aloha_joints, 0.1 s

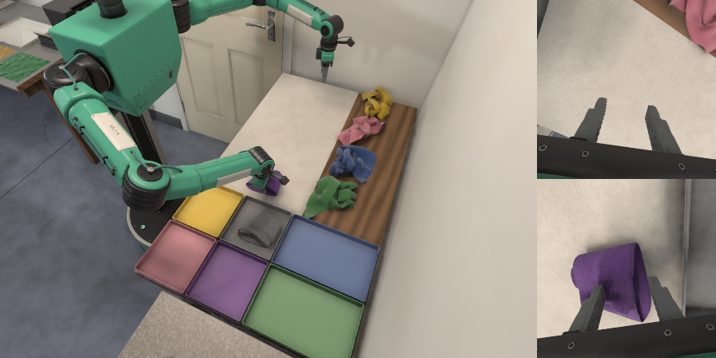R joints 81 26 -109 90 -89 51 -121, 580 -39 52, -2 30 -95, 5 -95 -30, 55. L joints 83 67 -88 86 88 -85 40, 604 505 203, -1 -1 -100, 34 -94 1, 50. Torso joints 687. Base. Camera 894 -696 1013, -26 56 -79, 91 42 0
[1.448, 1.162, -1.538, 1.502, 1.534, -1.487, 0.690, 0.45, 1.410, 0.452, -1.911, 1.571, -1.560, 0.895, -2.105, 0.50, 0.687, 0.000, 0.000, 0.000]

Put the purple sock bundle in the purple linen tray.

[1.448, 1.162, -1.538, 1.502, 1.534, -1.486, 0.690, 0.45, 1.376, 0.442, -1.911, 1.534, -1.567, 0.870, -2.131, 0.50, 0.687, 0.000, 0.000, 0.000]
